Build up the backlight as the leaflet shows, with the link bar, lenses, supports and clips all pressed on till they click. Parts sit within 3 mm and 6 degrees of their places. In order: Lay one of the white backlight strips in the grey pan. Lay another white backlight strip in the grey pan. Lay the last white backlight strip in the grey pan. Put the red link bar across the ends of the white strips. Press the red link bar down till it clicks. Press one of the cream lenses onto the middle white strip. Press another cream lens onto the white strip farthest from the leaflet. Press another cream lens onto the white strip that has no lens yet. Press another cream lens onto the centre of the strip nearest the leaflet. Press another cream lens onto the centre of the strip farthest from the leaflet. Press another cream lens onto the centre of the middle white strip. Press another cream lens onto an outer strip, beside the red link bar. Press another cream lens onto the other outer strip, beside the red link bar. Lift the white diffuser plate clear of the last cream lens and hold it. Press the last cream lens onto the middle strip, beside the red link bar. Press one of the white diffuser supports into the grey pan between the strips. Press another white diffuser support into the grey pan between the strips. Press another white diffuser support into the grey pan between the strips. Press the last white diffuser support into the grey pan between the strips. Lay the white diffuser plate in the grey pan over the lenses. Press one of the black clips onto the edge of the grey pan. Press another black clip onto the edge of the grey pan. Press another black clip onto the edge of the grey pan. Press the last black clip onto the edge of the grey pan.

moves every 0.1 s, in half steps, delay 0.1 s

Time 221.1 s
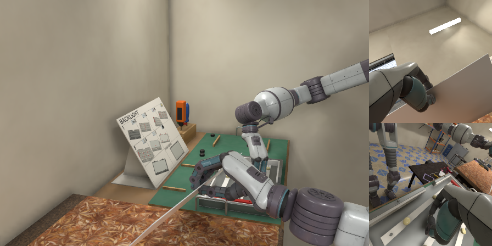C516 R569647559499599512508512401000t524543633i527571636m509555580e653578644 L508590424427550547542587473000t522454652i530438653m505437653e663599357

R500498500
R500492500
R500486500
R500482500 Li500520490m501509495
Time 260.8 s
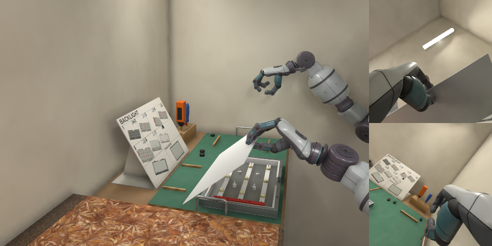C516 R594584660464593509410463522006t524539633i526577636m509554593e716620626 L552590501413537534534593488000t523454652i531438654m505437653e675629390

L552506588498500494500e501534570
L551506586499500496500e508534577
L548510586498498497500e516532582
L544510579e522526580
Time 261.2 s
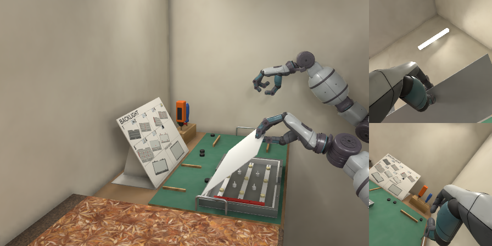C516 R594584660464593509410463522006t524539633i526577636m509554593e716620626 L563592520414541532539591487000t523454652i531438654m505437653e676637405

L541510572499500498500e525520570
L535516556
L527510545502500499500
L517510532
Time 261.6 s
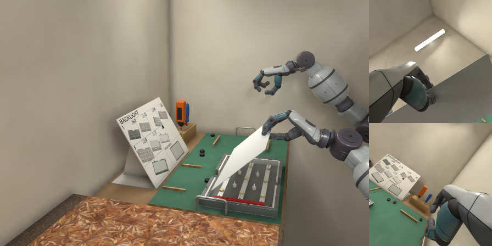C516 R594584660464593509410463522006t524539633i526577636m509554593e716620626 L572594534414542530540591486000t523454652i531438654m505437653e681642421

L512506521
L507502510
hold
L500500500
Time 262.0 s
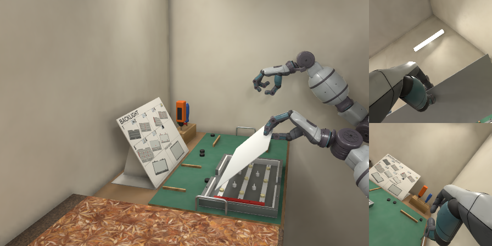C516 R594584660464593509410463522006t524539633i526577636m509554593e716620626 L574596538415543530540591487000t523454652i531438654m505437653e683643425

hold
L500500500
L500508500
L500518503
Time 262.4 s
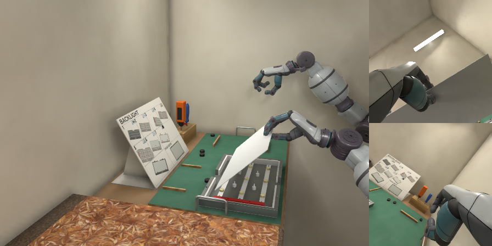C516 R594584660464593509410463522006t524539633i526577636m509554593e716620626 L574596538415542530540591487000t523454652i531438654m505437653e683643425

L500522503498500501500
L500522503
L500518500t502473490i497521490
L500518500
